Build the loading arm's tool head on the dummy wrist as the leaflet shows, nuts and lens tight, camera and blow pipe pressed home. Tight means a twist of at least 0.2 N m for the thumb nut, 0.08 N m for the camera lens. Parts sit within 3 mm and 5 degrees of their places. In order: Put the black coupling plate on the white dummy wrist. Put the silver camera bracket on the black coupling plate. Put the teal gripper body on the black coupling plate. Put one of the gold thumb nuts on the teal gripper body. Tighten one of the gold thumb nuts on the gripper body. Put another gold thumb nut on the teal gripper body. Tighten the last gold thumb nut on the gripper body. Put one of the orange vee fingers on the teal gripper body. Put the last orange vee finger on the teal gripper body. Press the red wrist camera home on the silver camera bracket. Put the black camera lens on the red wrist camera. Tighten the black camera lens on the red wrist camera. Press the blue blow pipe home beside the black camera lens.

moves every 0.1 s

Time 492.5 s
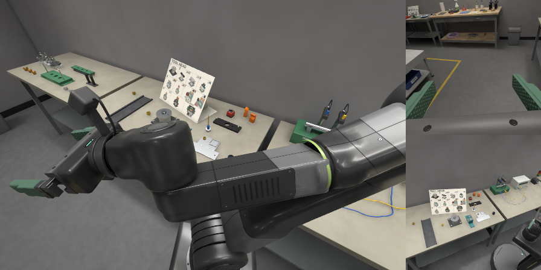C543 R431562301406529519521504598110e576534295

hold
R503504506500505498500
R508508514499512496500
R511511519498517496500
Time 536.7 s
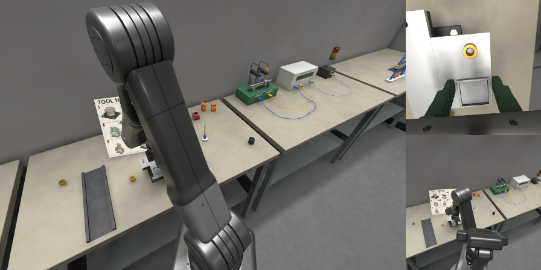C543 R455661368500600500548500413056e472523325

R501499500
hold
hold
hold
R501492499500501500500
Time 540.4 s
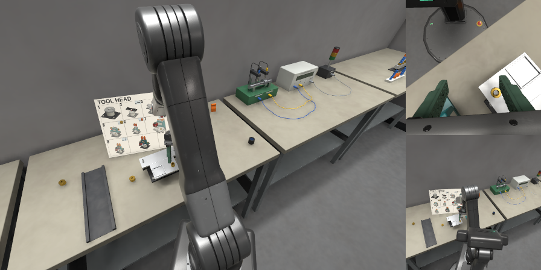C543 R475651368496590457400500509072e484524336

R505500499496519501500
R505500500497519501500
R506500500497519501500
R506500500496519501500
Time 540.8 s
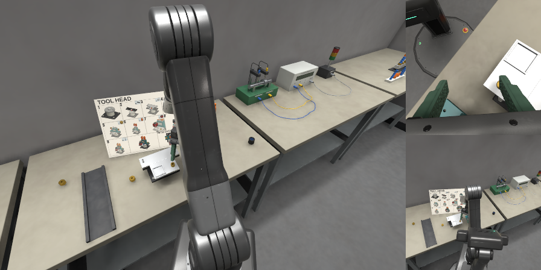C543 R477651368482588456407500537072e489524338

R505500500496519502500
R504500501497519502500
R505500501497519502500
R505500501497519503500
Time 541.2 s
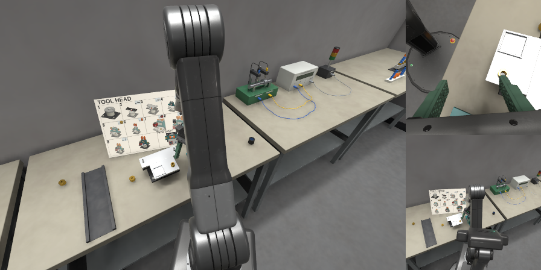C543 R478652369467585458421500561072e494525340

R505500501497520503500
R505500501498520503500
R505500501498519503500
R505500502498519503500
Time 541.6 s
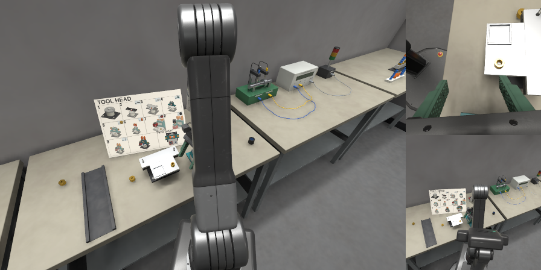C543 R480652370453582467442500581072e500524340

R505500503498519503500
R505500502498519504500
R505500502498519504500
R505500503499519504500
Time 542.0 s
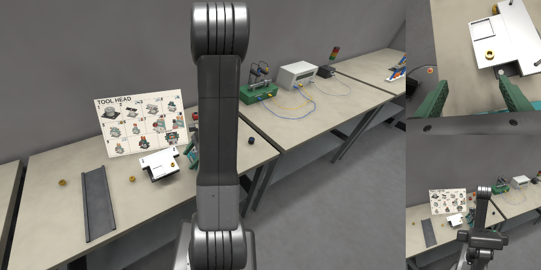C543 R482652371441578480467500595072e505524340

R506500503499519503500
R506500502499519504500
R506500503500519504500
R506501504500519504500
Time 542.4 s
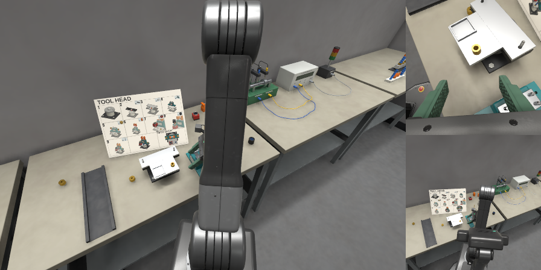C543 R485652373433574497495500600072e511523339

R506500504500519504500
R506500504501519504500
R507500504501519504500
R507500504501519504500
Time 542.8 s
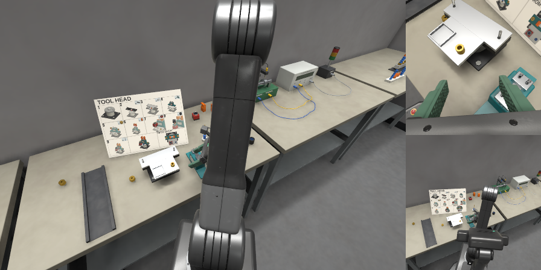C543 R487653375431570517524500597072e515522337

R507500503501519503500
R507501504501519503500
R508501504502519504500
R508501504502519504500
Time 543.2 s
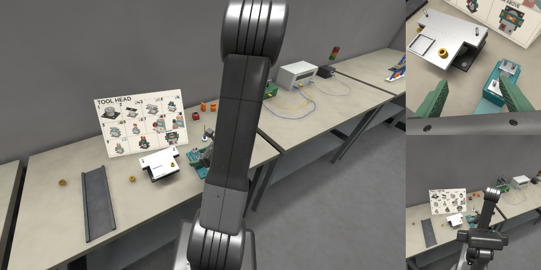C543 R491653377435566538550500587072e520522336

R508500504502519503500
R508501504503519503500
R509501504503519503500
R509501504503520503500
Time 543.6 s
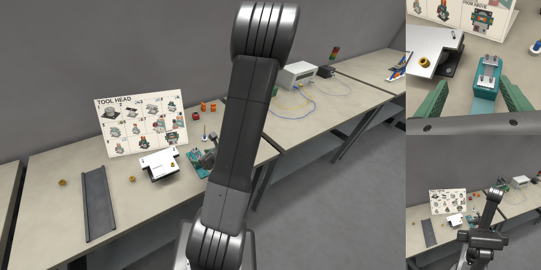C543 R494654380446562557573500569072e525523337

R508501504503519503500
R506504506503518502500
R504507508503515502500
R502508506502510501500
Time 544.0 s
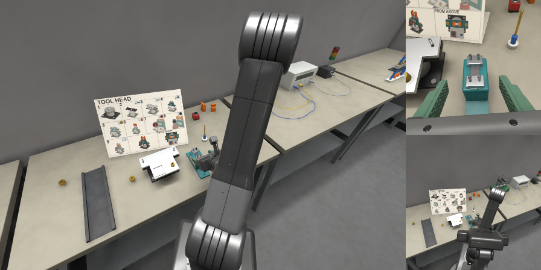C543 R497656382459558571587500549072e530528342

R501504503501505500500
hold
hold
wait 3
R499500499
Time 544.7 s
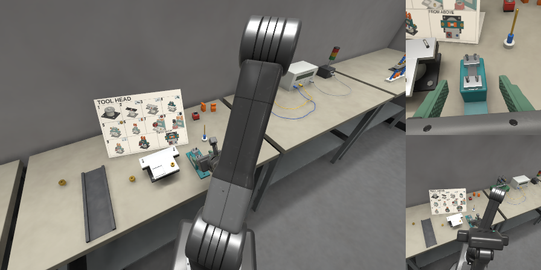C543 R497657383462557572588500547072e531529345

hold
R499499499
R499499499
hold
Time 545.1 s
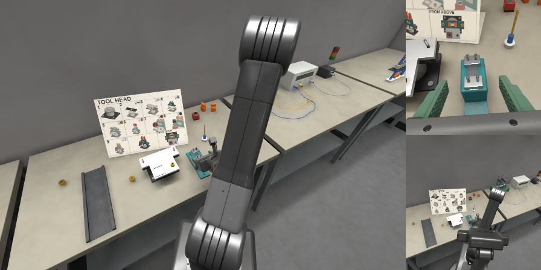C543 R497657383461557572588500547072e531529345

R499502501
R495511507
R491521514
R490525517
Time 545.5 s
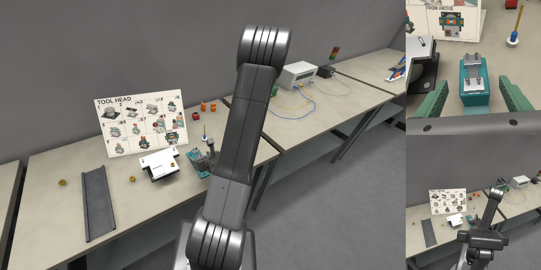C543 R494663387461558572588500547072e531535352

R491523515
R492519512
R494517510
R495514509
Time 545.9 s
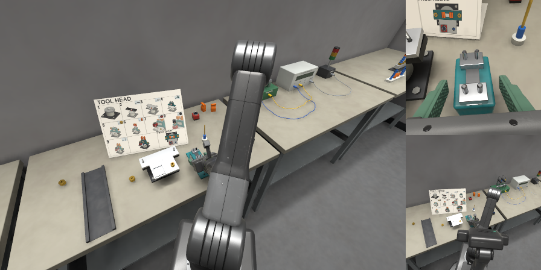C543 R491671392462558572588500547072e529545363

R496511508
R496508505
R497505503
R499502501
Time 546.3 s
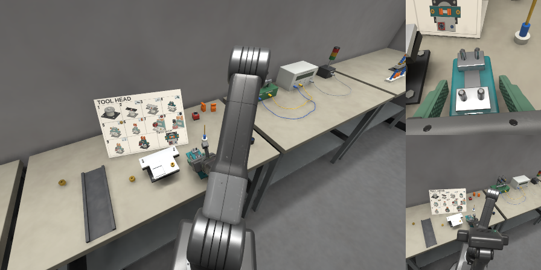C543 R490675395461557572588500547072e528549367

hold
hold
R500499499500500501460
R500499499500500501460
R500499499501500500460
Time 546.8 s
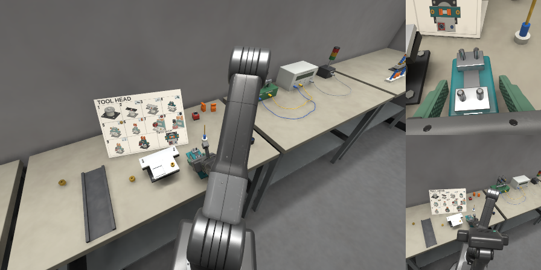C543 R490675395461557572588501547072e528549367

hold
R500500499500500500460
R500500499500500500460
R500499499500500500490
